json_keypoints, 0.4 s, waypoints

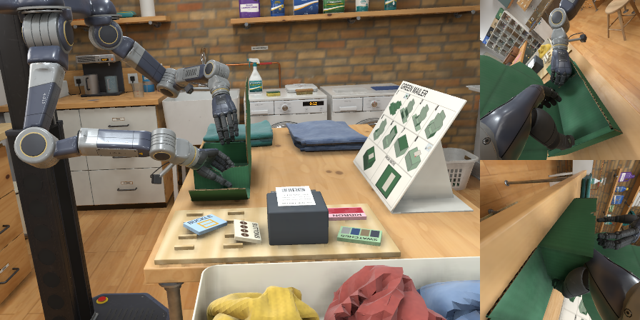R 518 -174 881, 77 -3 -64, 3 100 -2, 0, tips 15 34 124, 20 48 125, 4 49 124, -12 48 121, -27 48 109. L 497 10 971, 13 -2 -99, -9 100 -3, 75, tips 15 -2 124, 21 -92 126, 4 -91 125, -12 -92 121, -28 -94 108. Base. Camera 627 -1327 1283, -6 96 -28, 100 5 -5
{"right": {"points": [426.1, -169.6, 957.8, 518.2, -183.5, 881.5, 518.7, -163.5, 881.1], "thumb": [14.8, 34.2, 124.5], "index": [20.5, 47.5, 124.7], "middle": [3.7, 49.4, 124.4], "ring": [-12.4, 48.3, 121.3], "little": [-27.2, 48.4, 109.1]}, "left": {"points": [481.3, 12.3, 1089.9, 492.6, 57.0, 969.5, 501.3, -37.1, 972.5], "thumb": [14.9, -2.0, 124.1], "index": [21.1, -91.7, 125.5], "middle": [3.6, -91.3, 125.2], "ring": [-12.1, -92.1, 121.4], "little": [-27.5, -93.5, 107.6]}, "base": [0.0, 0.0, 0.000]}

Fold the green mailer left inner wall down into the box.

{"right": {"points": [425.0, -172.5, 943.5, 519.7, -184.8, 870.1, 520.0, -164.8, 869.8], "thumb": [16.3, 44.5, 121.6], "index": [20.3, 42.5, 122.8], "middle": [3.7, 49.2, 124.3], "ring": [-12.4, 47.9, 121.1], "little": [-27.0, 48.3, 109.0]}, "left": {"points": [496.1, -27.1, 1025.0, 489.2, 20.9, 905.4, 503.7, -72.6, 904.5], "thumb": [14.8, -1.4, 124.1], "index": [21.0, -92.3, 125.7], "middle": [3.7, -91.0, 125.1], "ring": [-12.3, -91.6, 121.8], "little": [-27.3, -93.2, 108.0]}, "base": [0.0, -0.1, 0.000]}
